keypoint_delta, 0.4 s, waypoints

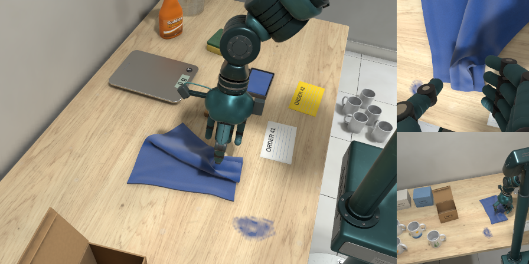R 77 630 520, -7 98 -21, 19 22 96, 55, tips 0 -38 144, 35 36 146, 12 36 146, -12 36 146, -35 36 146. Camera 1510, 3 75 66, 100 -4 0

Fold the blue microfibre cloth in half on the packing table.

R418515559513520541516489553t500500500i500500500m500499500r500500500l500500500
